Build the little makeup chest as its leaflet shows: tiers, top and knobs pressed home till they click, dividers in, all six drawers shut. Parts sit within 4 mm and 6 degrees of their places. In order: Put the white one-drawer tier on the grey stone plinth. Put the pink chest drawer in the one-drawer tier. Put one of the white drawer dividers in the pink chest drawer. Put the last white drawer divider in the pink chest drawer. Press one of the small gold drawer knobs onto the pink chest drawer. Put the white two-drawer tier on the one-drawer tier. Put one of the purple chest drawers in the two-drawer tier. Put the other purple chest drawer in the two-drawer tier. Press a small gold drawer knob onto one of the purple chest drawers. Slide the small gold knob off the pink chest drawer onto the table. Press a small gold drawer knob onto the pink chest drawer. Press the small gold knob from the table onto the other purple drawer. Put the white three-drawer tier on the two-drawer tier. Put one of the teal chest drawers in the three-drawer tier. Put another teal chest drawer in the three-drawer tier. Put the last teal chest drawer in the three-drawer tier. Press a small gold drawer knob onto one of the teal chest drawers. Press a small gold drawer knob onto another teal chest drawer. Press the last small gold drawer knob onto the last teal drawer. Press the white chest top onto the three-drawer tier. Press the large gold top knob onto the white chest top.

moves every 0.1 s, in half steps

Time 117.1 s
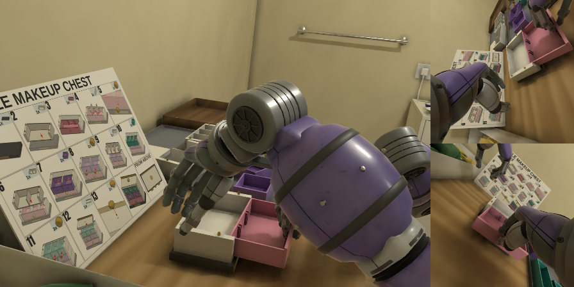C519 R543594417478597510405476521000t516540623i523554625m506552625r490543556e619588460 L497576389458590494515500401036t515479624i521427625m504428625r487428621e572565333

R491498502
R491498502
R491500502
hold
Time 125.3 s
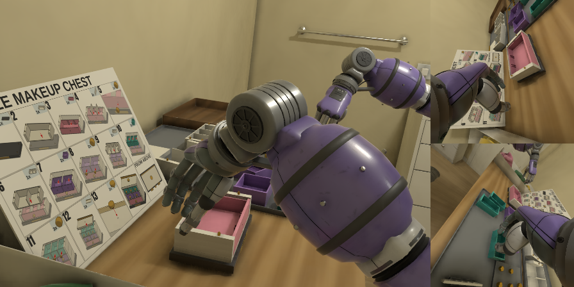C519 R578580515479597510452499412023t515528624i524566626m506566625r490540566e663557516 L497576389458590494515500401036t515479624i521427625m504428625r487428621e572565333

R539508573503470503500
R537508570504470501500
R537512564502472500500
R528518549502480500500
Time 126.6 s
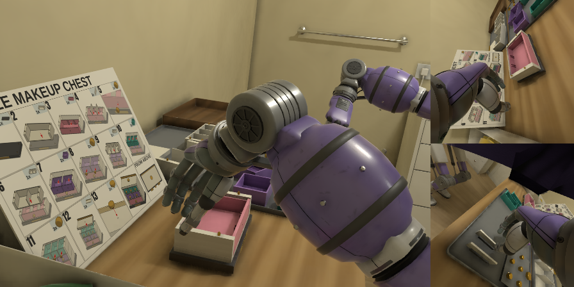C519 R588591533475597506475499403023t515528624i524566626m506566625r490540566e662556516 L497575389458590494515500401036t515479624i521427625m504428625r487428621e572565333

R502506500
R502512500
R502520500502500499500
R502526500
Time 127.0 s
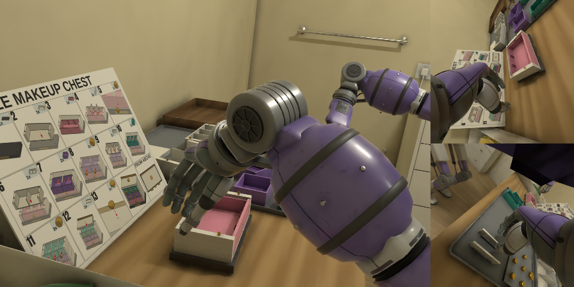C519 R588594533475597507475500403023t515528624i524566626m506566625r490540566e662557516 L497575389458590494515500401036t515479624i521427625m504428625r487428621e572565333

R502526500
R502522500
R500520500
R498518500
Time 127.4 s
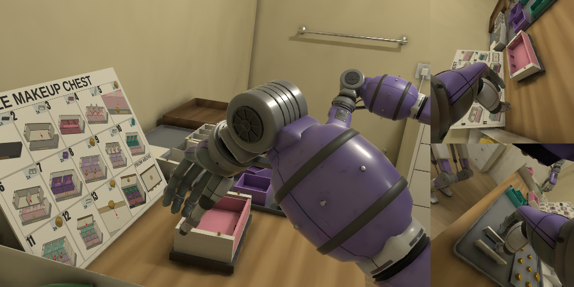C519 R588599533475597507475500403023t515528624i524566626m506566625r490540566e662558515 L497575389458590494515500401036t515479624i521427625m504428625r487428621e572565333

R499514498
R500510498
hold
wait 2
Rt500503501i500495500m500495500
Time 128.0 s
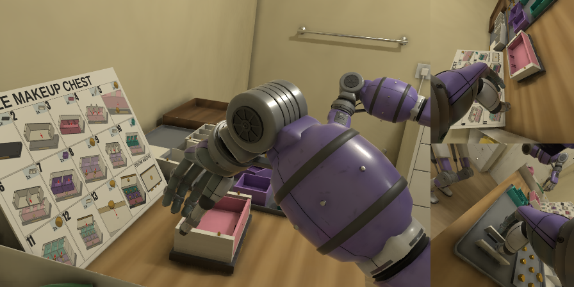C519 R588600533475597507475500403023t515528624i524566626m506566625r490540566e662559514 L497575389458590494515500401036t515479624i521427625m504428625r487428621e572565333

hold
Rt500504500i500494500m500495500
Rt500506500i500494500m500495500
Ri500494500m500495500
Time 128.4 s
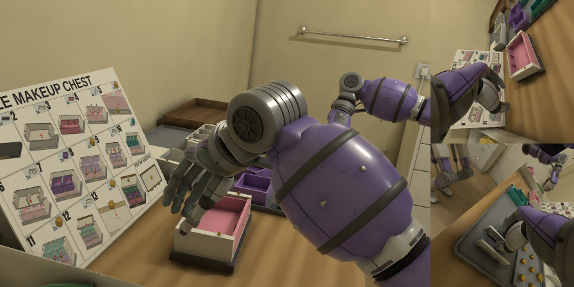C519 R588600533475597507475500403012t515532624i524559626m506560626r490540566e662559514 L497575389458590494515500401036t515479624i521427625m504428625r487428621e572565333

Rt500505500i500494500m500495500
Rt500505500i500494500m500494500
Rt500505500i500494500m500495500
Ri500497499m500495500
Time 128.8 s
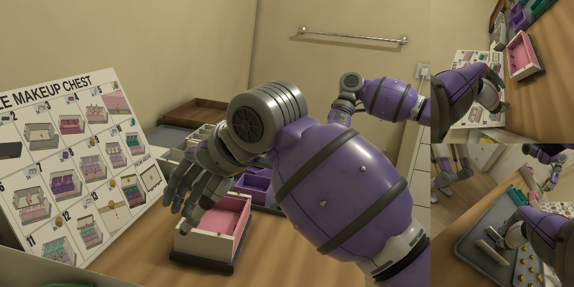C519 R588600533475597507475500403002t515537625i524554627m506553626r490540566e662559515 L497575389458590494515500401036t515479624i521427625m504428625r487428621e572565333

Rt501515494i498490496m500494496r500500499
Rt503529486i496484493m499488492r500500497
Rt506540476i494480489m499484488
Ri494482490m499485490r500500497
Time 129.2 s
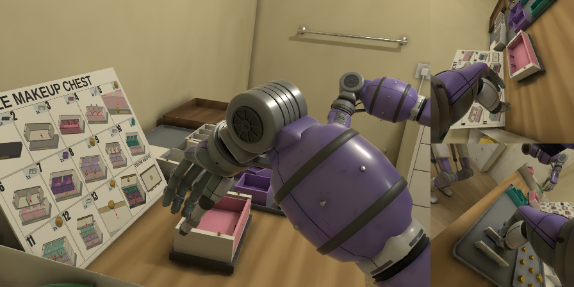C519 R588600533475597507475500403000t516538625i526551626m505551624r490540563e662559514 L497576389458590494515500401036t515479624i521427625m504428625r487428621e572565333

Rt505539477m500486491r500500497
R500498500t505534481m500486491
R500492500t504526488i497484493m500489494r500500497
R500486500r500501497
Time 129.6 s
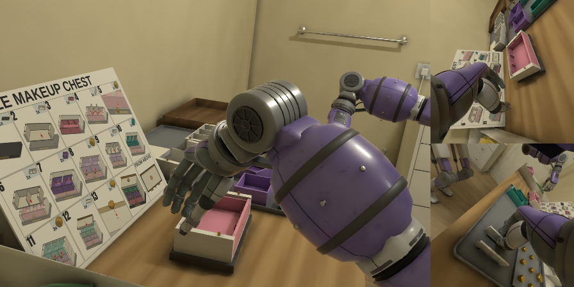C519 R588600533475597507475501403000t515540624i522553626m505552624r490540560e663559515 L497576389458590494515500401036t515479624i521427625m504428625r487428621e572565333

R500482500t504526488
R500480500r500501498
R500478500
R500474500
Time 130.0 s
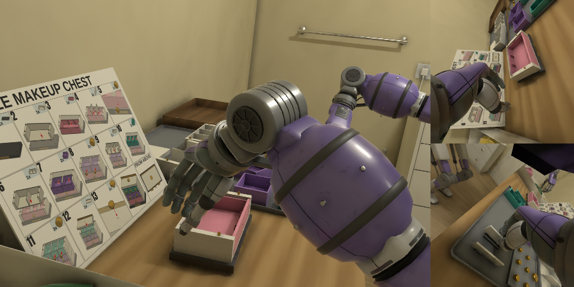C519 R588596533475597507475501403000t515540624i521553626m506552624r490541557e663558515 L497575389458590494515500401036t515479624i521427625m504428625r487428621e572565333

R500466500t503526488r500501499
R500462500
R500462500
R500470500
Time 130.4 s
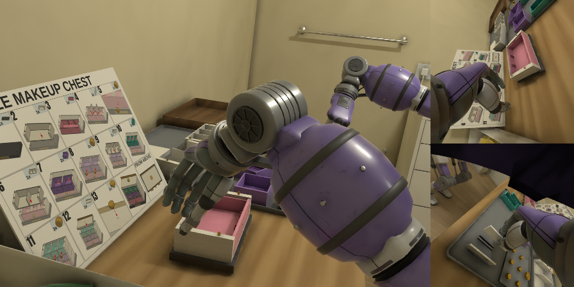C519 R588588533475597507475501403000t515540624i521553626m506552624r490542556e662555516 L497575389458590494515500401036t515479624i521427625m504428625r487428621e572565333

hold
hold
hold
hold
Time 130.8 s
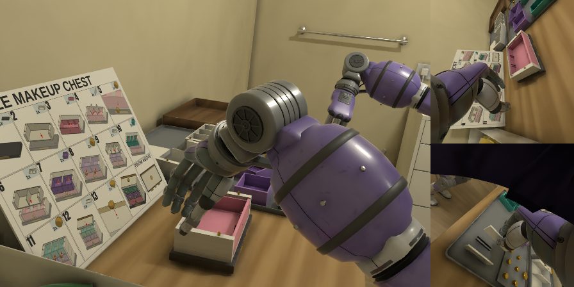C519 R588586533475597507475501403000t515540624i521553626m506552624r490542556e662554516 L497575389458590494515500401036t515479624i521427625m504428625r487428621e572565333

R493498486t502526488r500501499
R482494469498500500500
R473492455
R467490447496498501500
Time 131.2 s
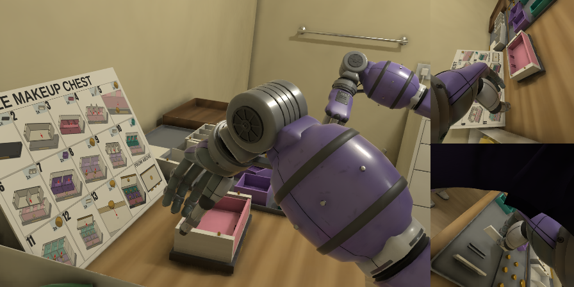C519 R584585526475597506475500403000t515540624i521553626m506552624r490543555e661556516 L497575389458590494515500401036t515479624i521427625m504428625r487428621e572565333

R464490442
R464490442496498501500e481508495
R463488440
R464488442496500501500t502528486i499483492
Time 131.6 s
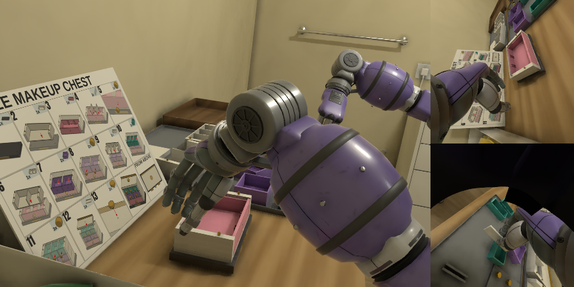C519 R576583513475597503476497403000t515540624i521553626m506552624r490543555e656558515 L497575389458590494515500401036t515479624i521427625m504428625r487428621e572565333

R463488438496500501500t501526488m499490495
R463490438496498501500i499484493
R463492438
R461494438498498500500
